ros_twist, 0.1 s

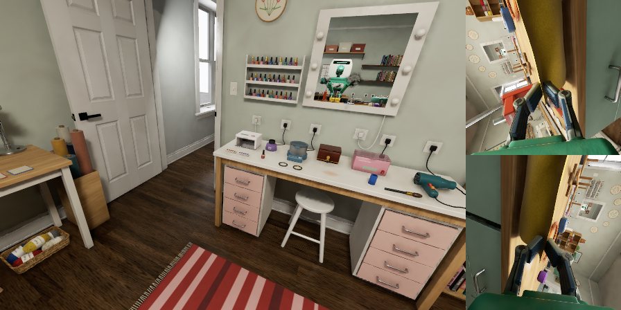R 463 -112 953, 93 0 -38, 38 0 93, 4. L 463 34 953, 93 -1 -37, -37 0 -93, 4. Base. Camera 1648 27 1353, 83 38 -40, 44 -90 5

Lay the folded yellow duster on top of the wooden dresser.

right_twist: {linear: {x: 0.000, y: 0.000, z: 0.000}, angular: {x: 0.00, y: 0.00, z: 0.00}}
right_gripper: {position: 0.001}
left_twist: {linear: {x: 0.000, y: 0.000, z: 0.000}, angular: {x: 0.00, y: 0.00, z: 0.00}}
left_gripper: {position: 0.000}
cmd_vel: {linear: {x: 0.000, y: 0.000}, angular: {z: 0.00}}
